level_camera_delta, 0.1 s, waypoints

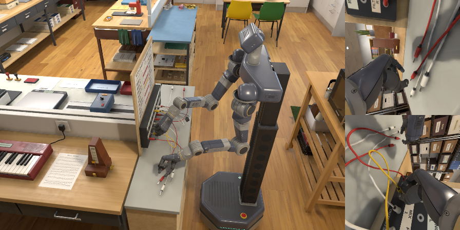R -104 1118 1268, -65 75 12, -18 0 -98, 2, tips 12 34 124, 16 57 125, 6 45 63, -10 43 56, -22 42 51. L -61 1173 998, -43 70 -57, 86 12 -50, 13, tips 15 -27 124, 15 -67 125, 6 -44 74, -10 -40 66, -21 -39 60. Base. Camera 1222, 0 61 79, 100 1 0

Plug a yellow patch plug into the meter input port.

R500500499500500500498t501507498i501494498m500500500r500499500l500500500 L500509499500501500499t500498500i500503499m500500500r500500500l500500500 B500500500
